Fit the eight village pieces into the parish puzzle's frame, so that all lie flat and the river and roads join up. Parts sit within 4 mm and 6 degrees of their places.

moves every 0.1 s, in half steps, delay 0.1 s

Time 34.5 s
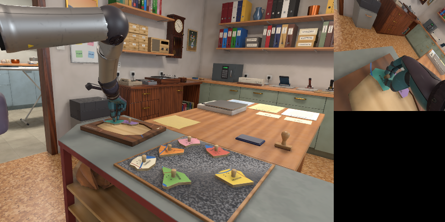C514 R436571500501600503511497599013t515531624i525560625m506559625r490543556l478542551e458476397

Ri500503500m500503500r500499504l501498502
Ri499502500m500503500l500499503
Rt500496500i499506500m500507500r500498507l501498506
Rl500500504
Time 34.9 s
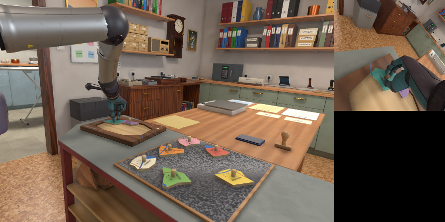C514 R436571500501600503511497599017t515531624i524563626m506562625r490542559l478541553e458476397

Rt500496500i500503500m501504500r500501503l500500502
Rr500500502l500500502
Rr500500502
Rr500499502
Rl500500501
Rr500499501
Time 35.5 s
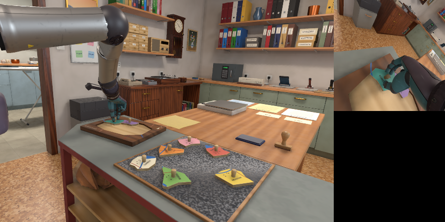C514 R436571500501600503511497599026t515527624i524567626m507567625r490540566l478540559e458476397

Rl500499501
hold
R498496498
R498488498l501500500
R501478494
R511466484
R524460470
